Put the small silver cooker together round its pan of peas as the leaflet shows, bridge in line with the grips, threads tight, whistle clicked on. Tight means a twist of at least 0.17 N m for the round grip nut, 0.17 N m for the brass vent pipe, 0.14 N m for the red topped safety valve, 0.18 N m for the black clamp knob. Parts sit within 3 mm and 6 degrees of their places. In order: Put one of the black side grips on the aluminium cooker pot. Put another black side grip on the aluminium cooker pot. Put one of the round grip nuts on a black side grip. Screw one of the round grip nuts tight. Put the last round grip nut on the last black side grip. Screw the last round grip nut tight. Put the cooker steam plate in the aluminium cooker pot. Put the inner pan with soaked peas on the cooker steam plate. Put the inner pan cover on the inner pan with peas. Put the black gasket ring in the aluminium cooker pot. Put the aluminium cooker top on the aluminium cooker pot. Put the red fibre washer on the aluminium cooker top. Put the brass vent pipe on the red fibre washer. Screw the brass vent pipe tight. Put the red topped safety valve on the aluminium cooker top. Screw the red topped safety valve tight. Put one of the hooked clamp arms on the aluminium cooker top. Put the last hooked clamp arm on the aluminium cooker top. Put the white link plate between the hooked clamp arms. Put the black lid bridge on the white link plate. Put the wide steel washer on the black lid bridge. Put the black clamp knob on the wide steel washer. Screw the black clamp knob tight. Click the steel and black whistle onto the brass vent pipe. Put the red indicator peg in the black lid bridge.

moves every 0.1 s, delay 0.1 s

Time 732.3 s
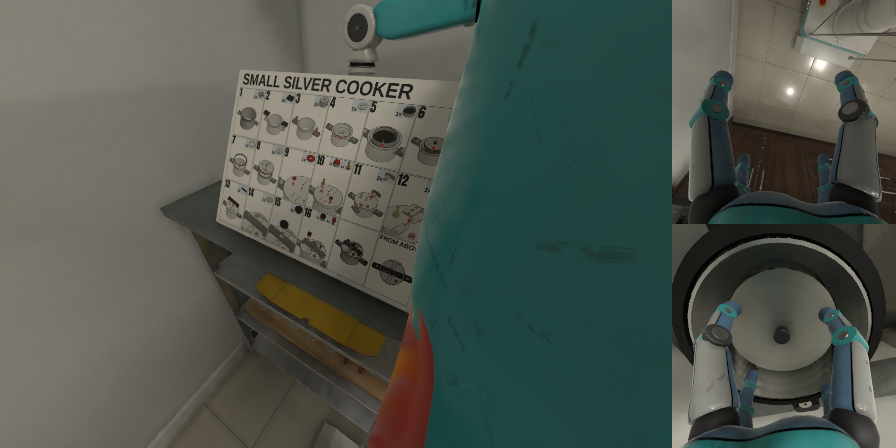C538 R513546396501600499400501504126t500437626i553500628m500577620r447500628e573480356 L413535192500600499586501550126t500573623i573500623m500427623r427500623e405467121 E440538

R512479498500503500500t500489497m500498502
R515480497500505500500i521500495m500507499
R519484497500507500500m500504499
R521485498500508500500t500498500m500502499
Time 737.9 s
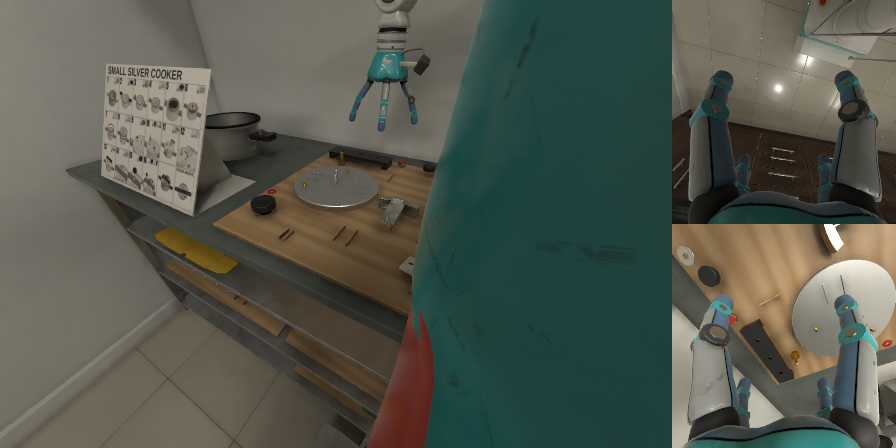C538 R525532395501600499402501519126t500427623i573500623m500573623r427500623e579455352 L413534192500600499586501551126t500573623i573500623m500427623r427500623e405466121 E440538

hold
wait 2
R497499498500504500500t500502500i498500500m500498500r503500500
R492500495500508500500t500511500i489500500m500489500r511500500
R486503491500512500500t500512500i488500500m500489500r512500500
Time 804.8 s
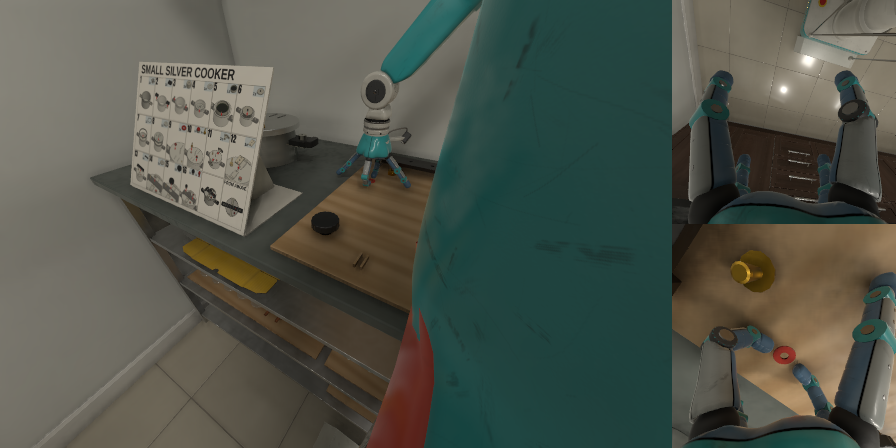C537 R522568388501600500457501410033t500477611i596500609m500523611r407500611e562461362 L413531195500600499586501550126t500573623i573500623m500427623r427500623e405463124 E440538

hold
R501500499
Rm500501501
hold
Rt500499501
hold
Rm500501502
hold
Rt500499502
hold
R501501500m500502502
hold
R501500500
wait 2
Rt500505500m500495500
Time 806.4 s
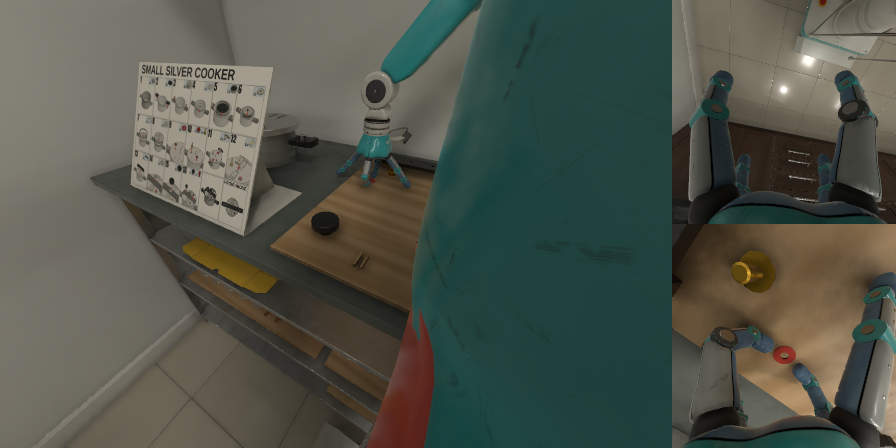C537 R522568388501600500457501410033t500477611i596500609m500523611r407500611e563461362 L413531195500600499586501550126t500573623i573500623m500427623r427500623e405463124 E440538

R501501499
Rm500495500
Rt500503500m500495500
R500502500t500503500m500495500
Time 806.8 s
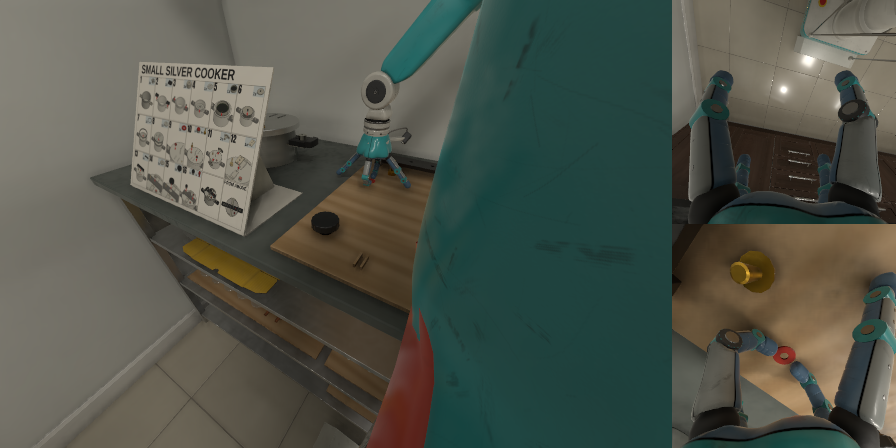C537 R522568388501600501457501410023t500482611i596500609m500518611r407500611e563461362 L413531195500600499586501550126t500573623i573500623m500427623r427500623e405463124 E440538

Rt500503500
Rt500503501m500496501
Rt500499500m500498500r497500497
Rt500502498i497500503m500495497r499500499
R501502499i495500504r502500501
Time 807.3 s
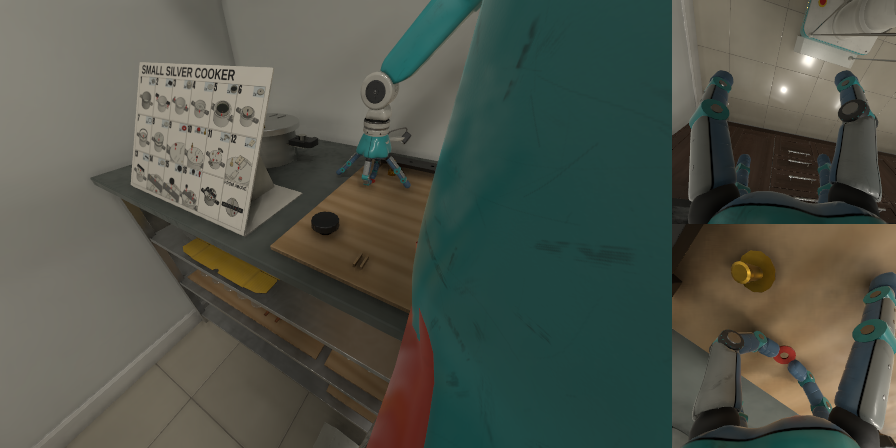C537 R522568388501600501457501410019t500484611i596500609m500515611r407500611e562461362 L412531195500600499586501550126t500573623i573500623m500427623r427500623e405463125 E440538

Rt500503499i495500504m500495498r503500502
Rt500504499i495500504r503500502
Ri495500504m500494498r502500501
Ri495500504m500494497r501500501
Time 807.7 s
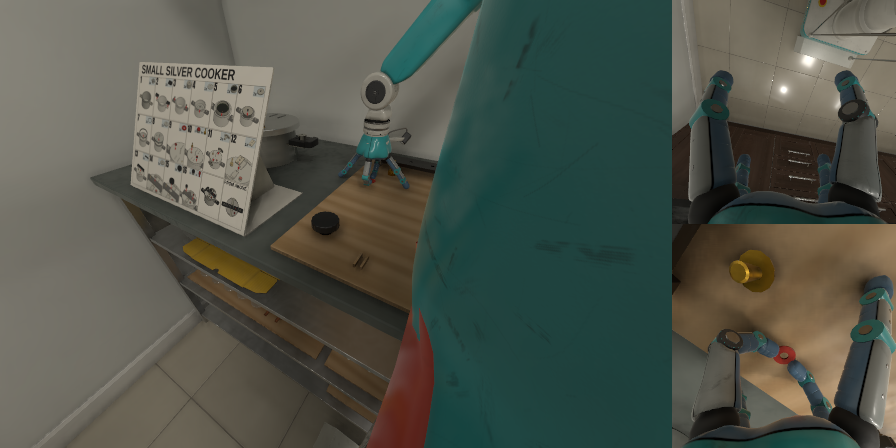C537 R522568388501600500457501410018t500484610i593500611m500515610r414500617e562461362 L413531195500600499586501550126t500573623i573500623m500427623r427500623e405463125 E440538

R501502500
hold
hold
Ri495500504r501500500
hold
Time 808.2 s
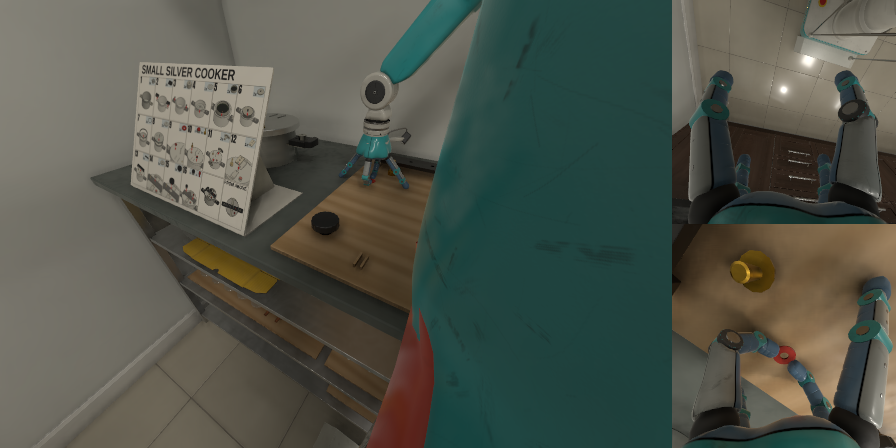C537 R522568388501600500457501410018t500484610i592500612m500515610r414500617e562461362 L413531195500600499586501550126t500573623i573500623m500427623r427500623e405463125 E440538

hold
Ri493500505r504500502
Ri493500505r505500503
hold
Ri495500504r504500502
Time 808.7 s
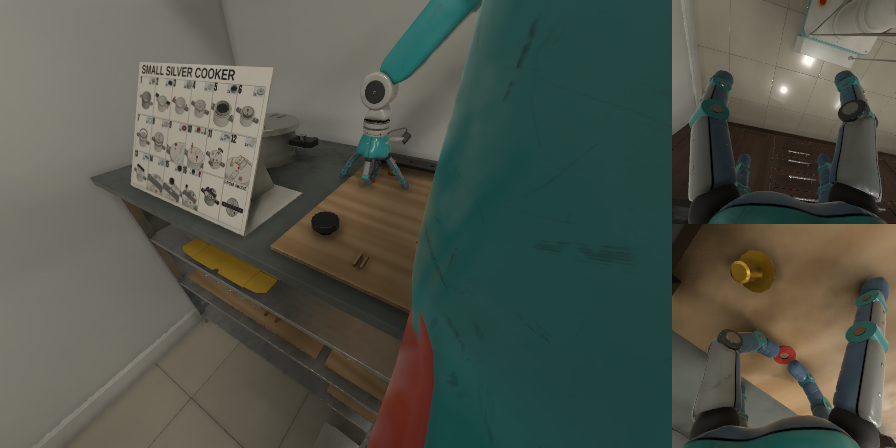C537 R522568388502600500457501410018t500484610i592500612m500515610r418500619e562461362 L413531195500600499586501550126t500573623i573500623m500427623r427500623e405463125 E440538

hold
hold
Ri493500505r503500501
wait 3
Ri495500504r503500501
R501501499t500502499i497500502m500496498r501500501
Rt500501500i499500500m500499500r499500500
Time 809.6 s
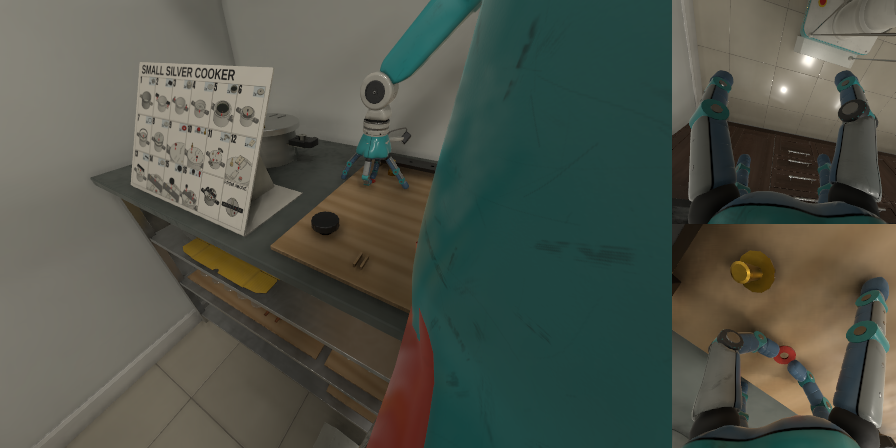C537 R522568388502600500457501410018t500484610i592500612m500515610r423500621e562461362 L413531195500600499586501550126t500573623i573500623m500427623r427500623e405463125 E440538

Rt500499500i501500499m500501500r499500500
Rt500497500i501500499m500503500
R500501500
R500501500i501500499
Rt500498500m500502500
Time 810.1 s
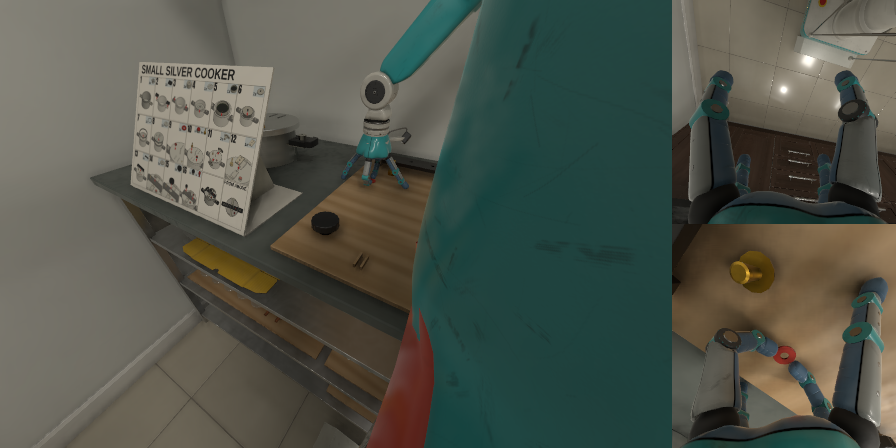C537 R522568388502600500457501410023t500481610i591500613m500517610r422500621e562461362 L413531195500600499586501550126t500573623i573500623m500427623r427500623e405463124 E440538

hold
Ri501500499
Rr500500499
hold
Ri501500499
hold
Rt500500501m500500501r501500501
hold
Rr502500501
Rr501500501
hold
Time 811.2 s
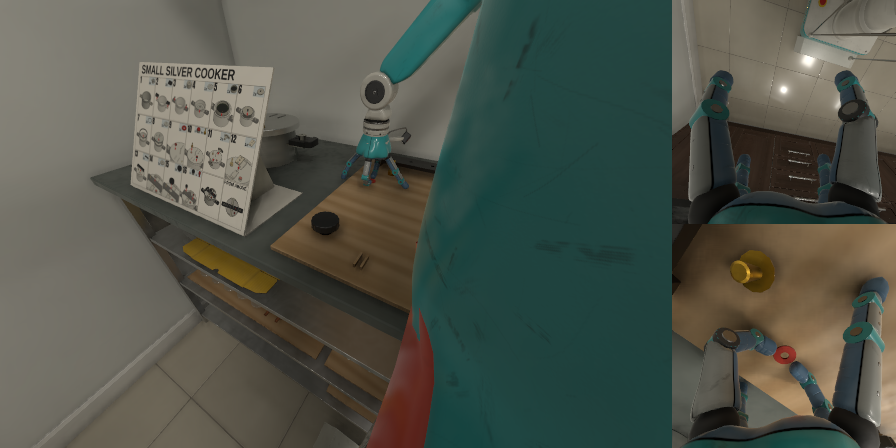C537 R522568388502600500457501410024t500481610i592500612m500518610r422500621e562461362 L413531195500600499586501550126t500573623i573500623m500427623r427500623e405463125 E440538

hold
Rm500501501
hold
hold
Rt500500501
Rr501500500
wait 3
Rt500504501i504500496m500496501r482500488
hold
R501502499t500504501r484500489
Rt500504500m500495500
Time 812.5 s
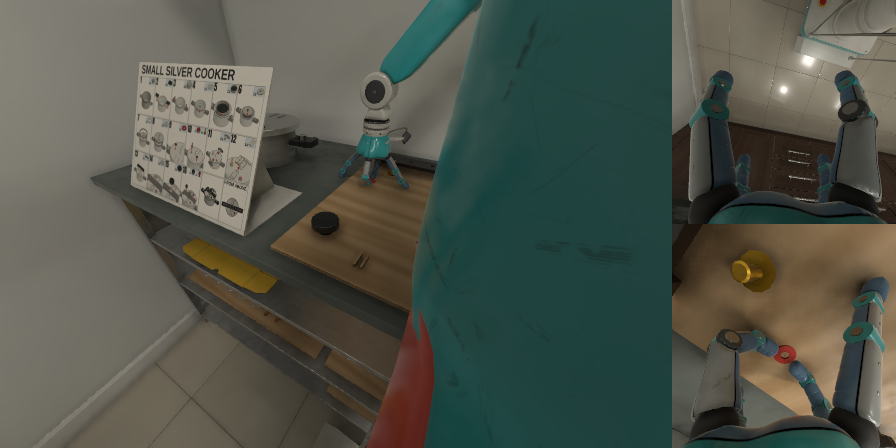C537 R522568388501600500457501410019t500484611i592500612m500516611r411500614e562461362 L413531195500600499586501550126t500573623i573500623m500427623r427500623e405463125 E440538

Rt500500499m500498499r498500499
Rt500501499i501500499m500496498r503500503
Ri499500500r505500504
R501502500i499500501r505500504
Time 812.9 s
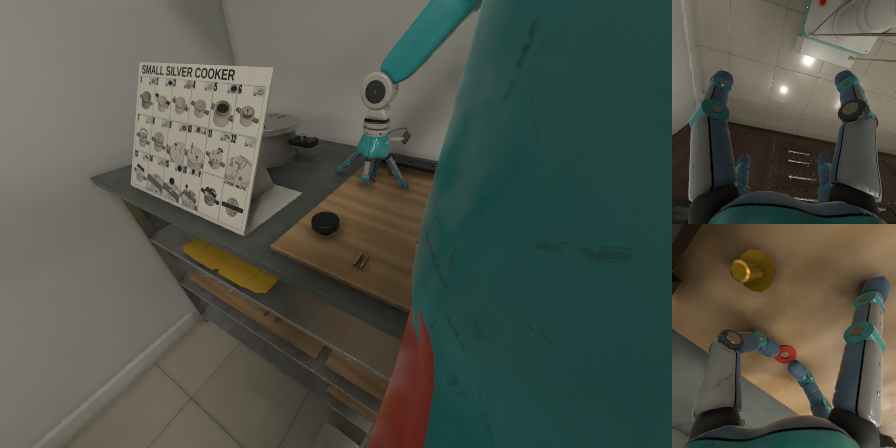C537 R522568388501600500457501410018t500484610i593500612m500515611r404500609e562461362 L412531195500600499586501550126t500573623i573500623m500427623r427500623e405463125 E440538

Ri498500501r504500503
Ri498500501r505500504
hold
Ri495500504m500497499
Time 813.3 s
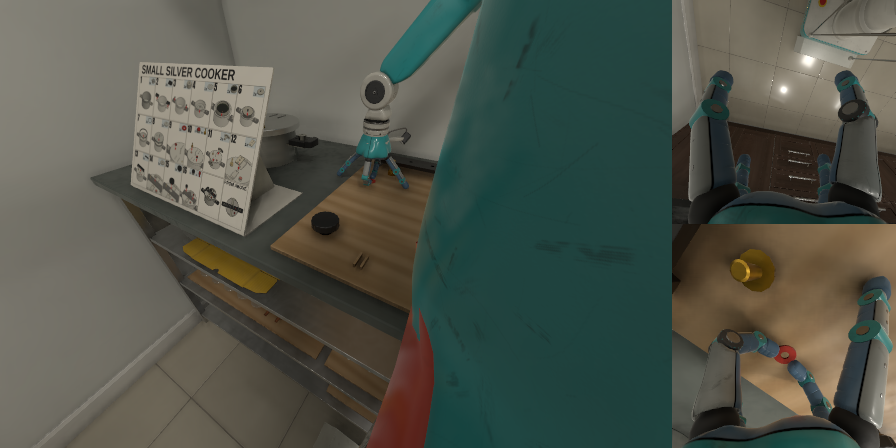C537 R522568388501600500457501410018t500484610i592500612m500515610r410500614e562461362 L413531195500600499586501550126t500573623i573500623m500427623r427500623e405463125 E440538

R501503500r501500500
hold
R501502500
Ri496500503r502500501
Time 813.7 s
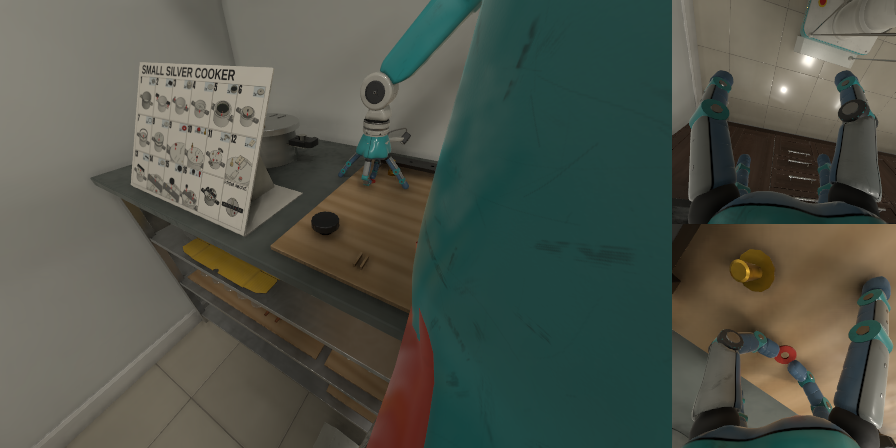C537 R522568388501600500457501410018t500484610i592500612m500515610r413500616e562461362 L412531195500600499586501550126t500573623i573500623m500427623r427500623e405463125 E440538

hold
hold
R501499500
R501499499
R500498499t500502499
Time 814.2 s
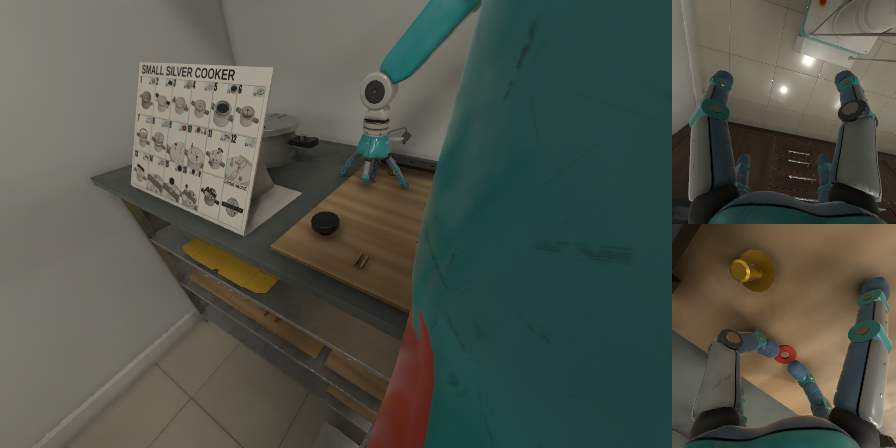C537 R522568388502600500457501410018t500484610i592500613m500515611r415500617e562461362 L413531195500600499586501550126t500573623i573500623m500427623r427500623e405463125 E440538

R500497499i496500503
R500495500m500497498
R500494500
R500495500
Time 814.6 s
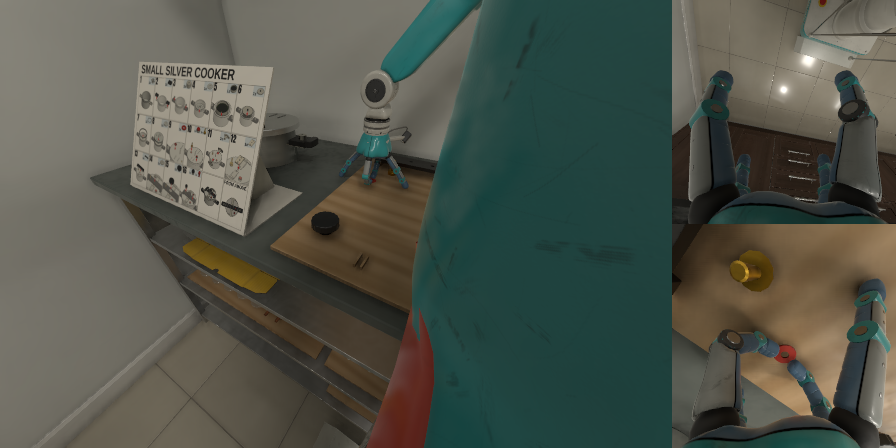C537 R522568388501600500457501410018t500484611i589500614m500515611r415500617e563460362 L413531195500600499586501550126t500573623i573500623m500427623r427500623e405463124 E440538

hold
hold
hold
hold
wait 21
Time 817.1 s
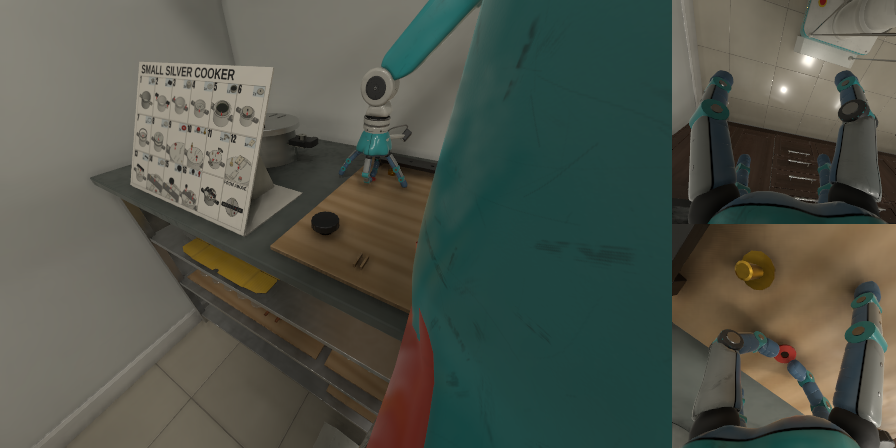C537 R522567388501600500457501410018t500484611i588500615m500515611r415500617e563460362 L413531195500600499586501550126t500573623i573500623m500427623r427500623e405463124 E440538

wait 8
R501497500
R501496500
R500495500
R500495501
R500493501
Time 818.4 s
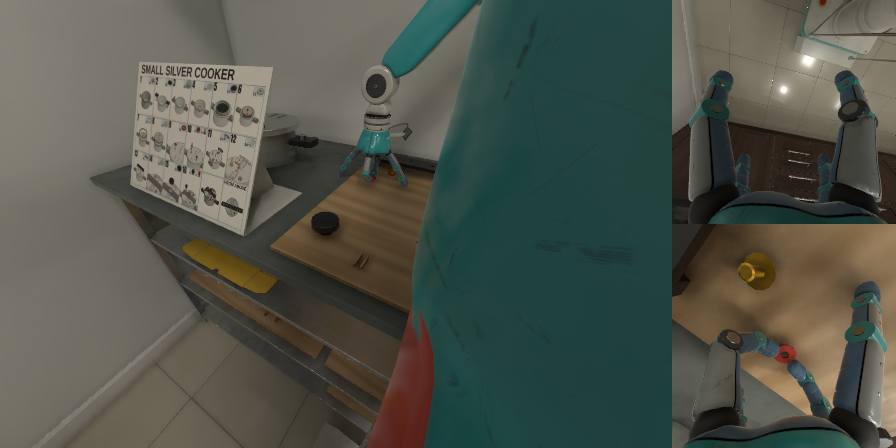C537 R522566388501600500457501410018t500484611i588500615m500515611r415500617e564459361 L412531195500600499586501550126t500573623i573500623m500427623r427500623e405463124 E440538

R500492501
R500491501
R501490501
R501489501
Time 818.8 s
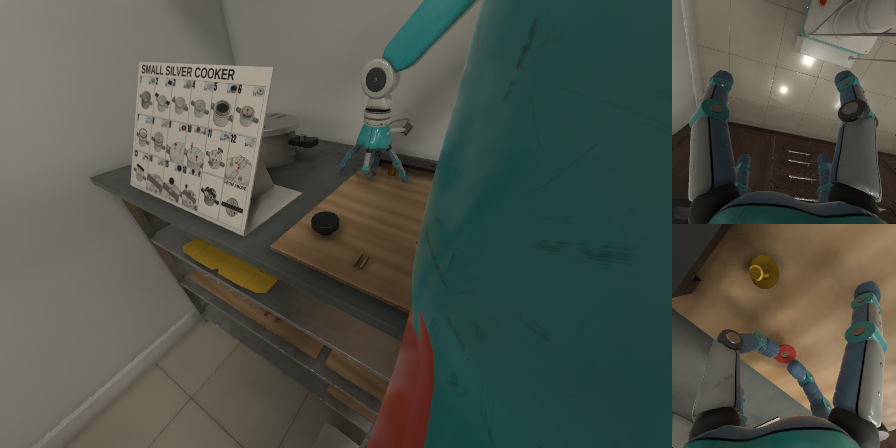C537 R522563389501600500457501410018t500484611i588500615m500515611r415500617e564458361 L412531195500600499586501550126t500573623i573500623m500427623r427500623e405463124 E440538

R500488501
R500489501
R500490501
R500490501500502500500
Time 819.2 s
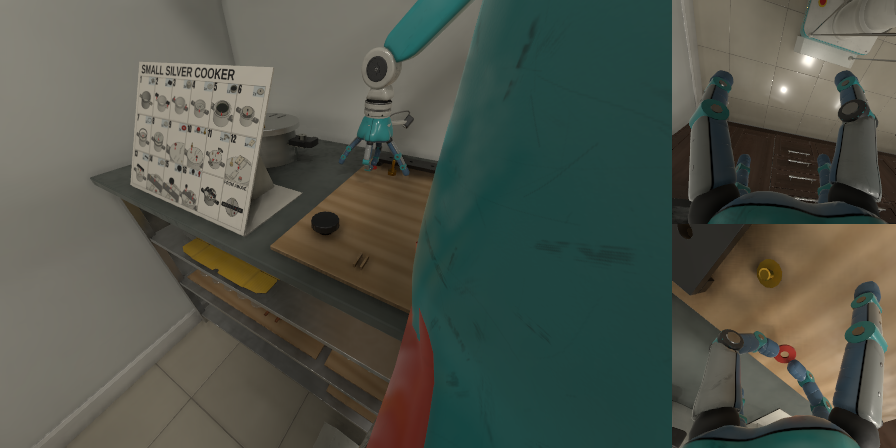C537 R522559389501600500457501410018t500484611i588500615m500515611r415500617e566456360 L412531195500600499586501550126t500573623i573500623m500427623r427500623e405463124 E440538

R500490501500505500500
R500490501500507500500
R500490501500507500500
R500490501500506500500
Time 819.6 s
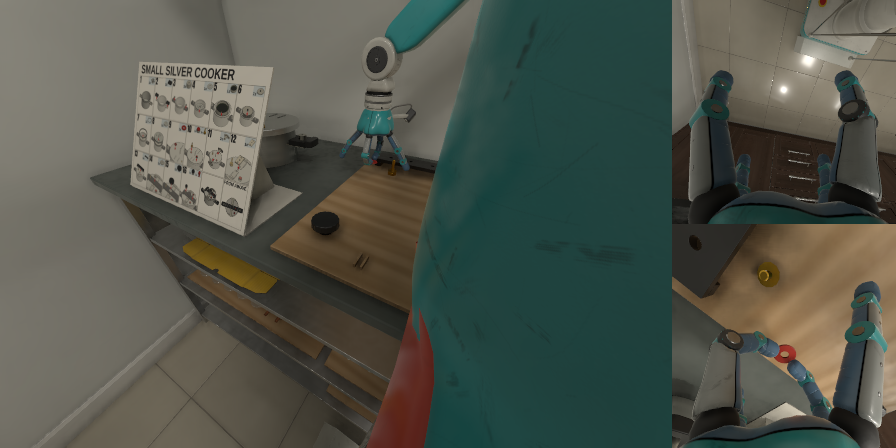C537 R521555390501600500450501413018t500484611i588500615m500515611r415500617e567455359 L413531195500600499586501550126t500573623i573500623m500427623r427500623e405463124 E440538

R500490501500506500500
R500490501500507500500
R500490501500507500500
R500489502500507500500
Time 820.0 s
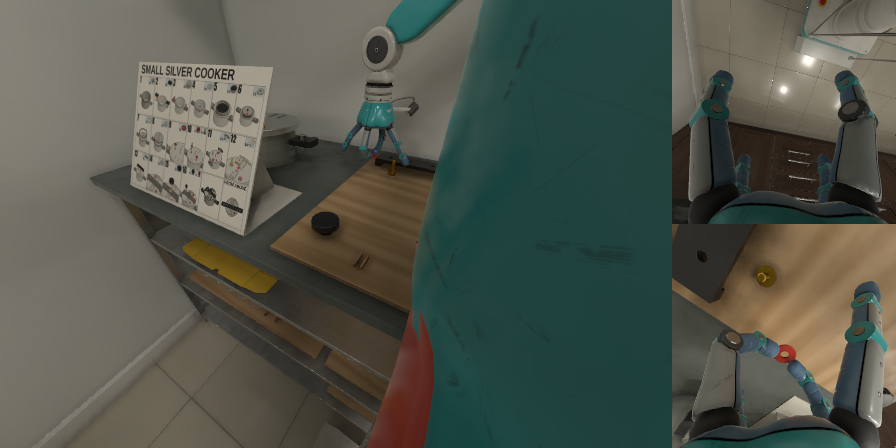C537 R521551390501600500442501418018t500484611i588500615m500515611r415500617e568453359 L413531195500600499586501550126t500573623i573500623m500427623r427500623e405463124 E440538

R500489502500507500500
R501489501500507500500
R501490501500506500500
R500490501500506500500
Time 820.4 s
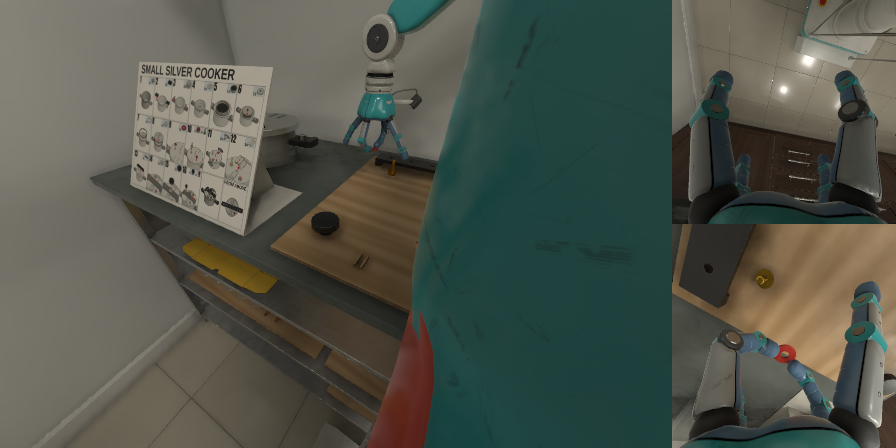C537 R521547391501600500434501425018t500484611i588500615m500515611r415500617e570452358 L413531195500600499586501550126t500573623i573500623m500427623r427500623e405463124 E440538

R500490501500507500500
R500490501500507500500
R500490501500507500500
R500490501500506500500
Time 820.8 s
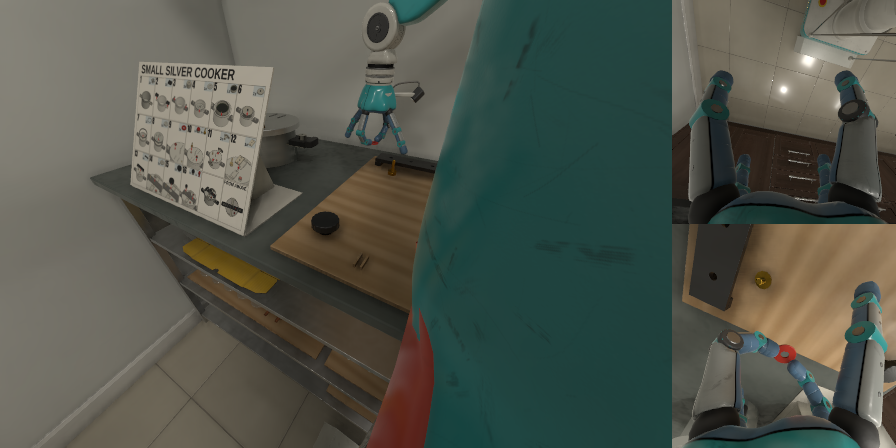C537 R521544392501600500427501432018t500484611i588500615m500515611r415500617e571450357 L413531195500600499586501550126t500573623i573500623m500427623r427500623e405463124 E440538

R500490501500506500500
R500489501500507500500
R500489500500507500500
R500490500500507500500
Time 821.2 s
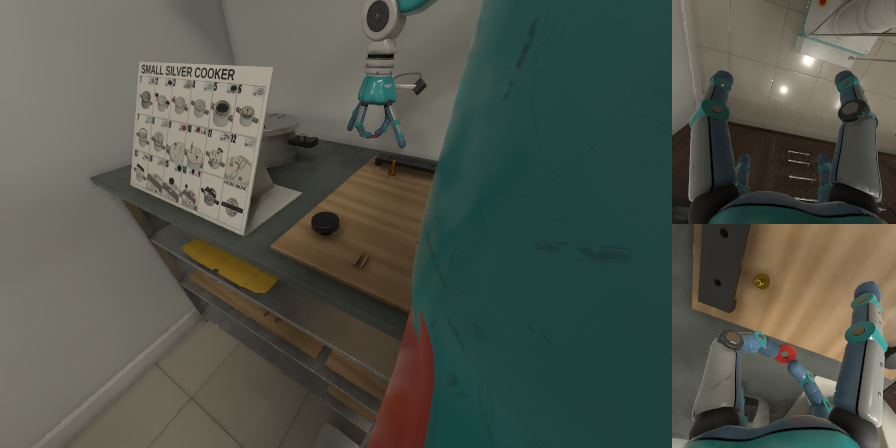C537 R521539392501600500419501441018t500484611i588500615m500515611r415500617e572449356 L413531195500600499586501550126t500573623i573500623m500427623r427500623e405463124 E440538

R500490501500507500500
R500490502500507500500
R500490501500506500500
R500490501500506500500
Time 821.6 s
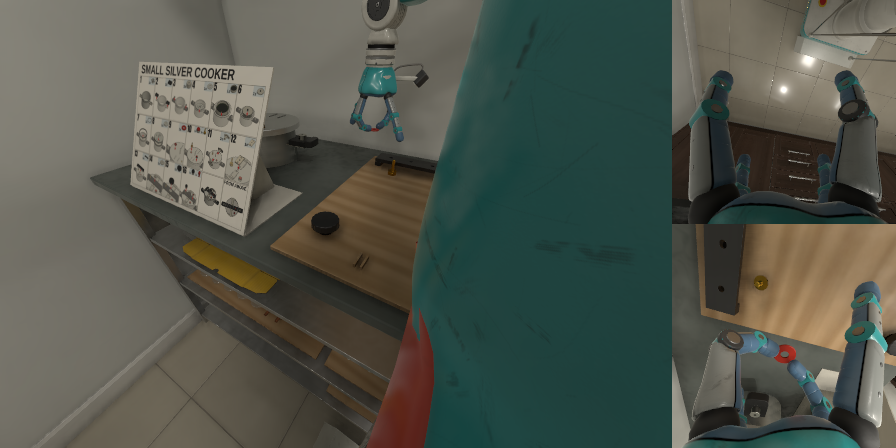C537 R521536393501600500414501449018t500484611i588500615m500515611r415500617e573448356 L413531195500600499586501550126t500573623i573500623m500427623r427500623e405463124 E440538

R500489500500507500500
R500489501500507500500
R501490501500507500500
R501490502500507500500
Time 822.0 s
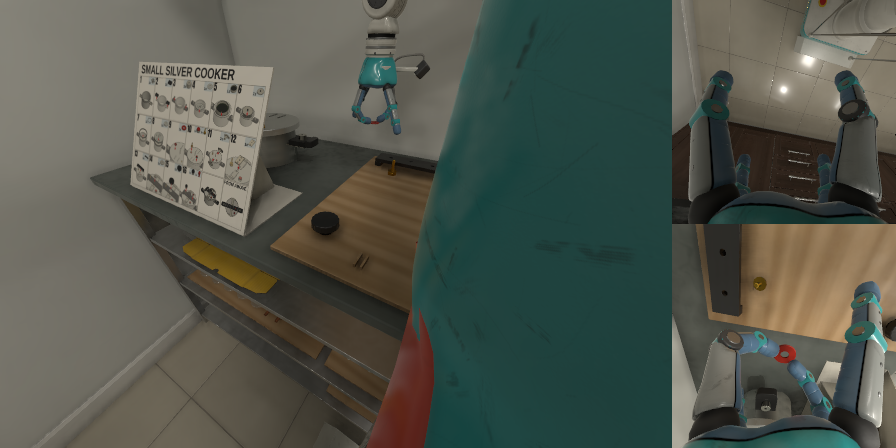C537 R520532393501600500410501457018t500484611i588500615m500515611r415500617e573447355 L413531195500600499586501550126t500573623i573500623m500427623r427500623e405463124 E440538

R500490502500506500500
R500491502500505500500
R500492501500505500500
R500493501500505500500
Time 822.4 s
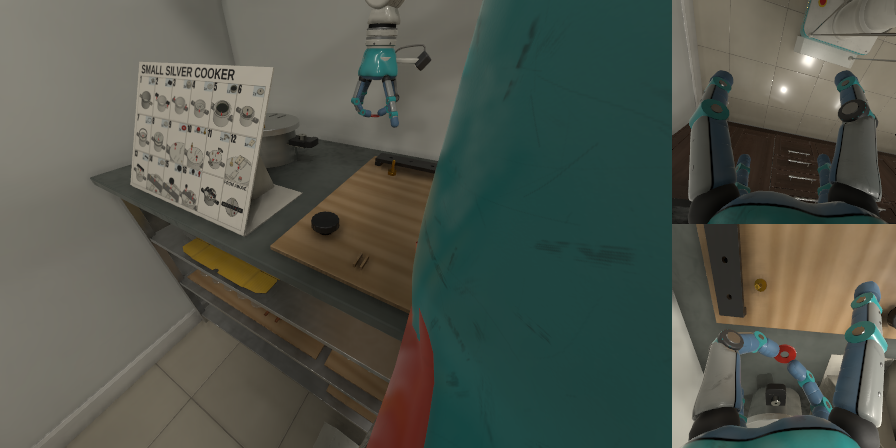C537 R520529394501600499406501466018t500484611i588500615m500515611r415500617e574447355 L412531195500600499586501550126t500573623i573500623m500427623r427500623e405463124 E440538

R500495501500504500500
R501496500
R500496500500502500500
hold
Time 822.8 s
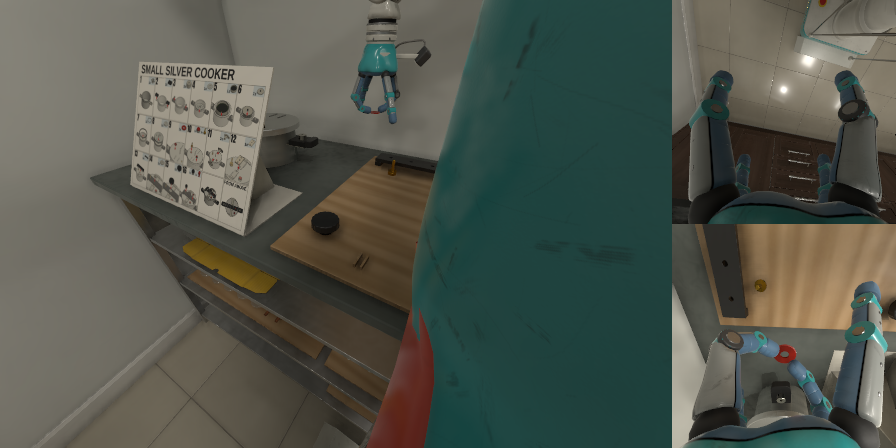C537 R520527395501600499404501470018t500484611i588500615m500515611r415500617e574446354 L413531195500600499586501550126t500573623i573500623m500427623r427500623e405463124 E440538

hold
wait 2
R501498499
B502500500
B503500500
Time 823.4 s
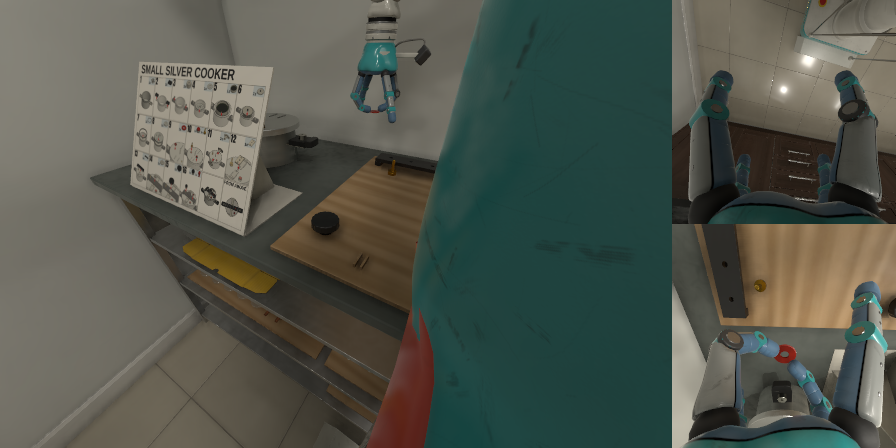C537 R520527395501600499404501471018t500484611i588500615m500515611r415500617e574446354 L412531195500600499586501550126t500573623i573500623m500427623r427500623e405463124 E440538

B503500500
B504500500
B505500500
B505500500
